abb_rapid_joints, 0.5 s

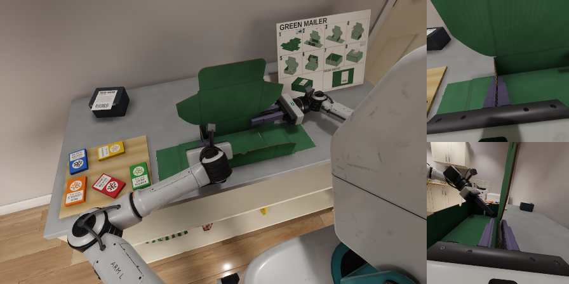R joints 69 37 -75 56 -17 71 -96, 589 -86 62, 3 100 -7, 100 -3 0, 20. L joints 75 37 -79 122 -150 88 78, 560 114 26, 78 -3 -62, -4 -100 0, 2. Torso joints 208. Base. Camera 98 195 624, 60 -16 -78, -29 -96 -3
T_ROB_R: MoveAbsJ [69.1,37.4,-74.8,56.0,-16.7,70.6,-96.3], vmax, fine, tool0;
T_ROB_R: g_MoveTo 20.4;
T_ROB_L: MoveAbsJ [74.8,37.4,-78.5,121.9,-149.9,87.6,77.9], vmax, fine, tool0;
T_ROB_L: g_MoveTo 2.4;
Set_torso [207.6];
Set_base [0.0,0.0,0.0];

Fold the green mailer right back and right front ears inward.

T_ROB_R: MoveAbsJ [78.2,44.6,-81.9,58.0,-22.6,73.7,-90.2], vmax, fine, tool0;
T_ROB_L: MoveAbsJ [74.6,37.4,-78.8,122.0,-150.6,87.5,78.1], vmax, fine, tool0;
T_ROB_L: g_MoveTo 0.0;
Set_base [0.1,-0.1,0.0];
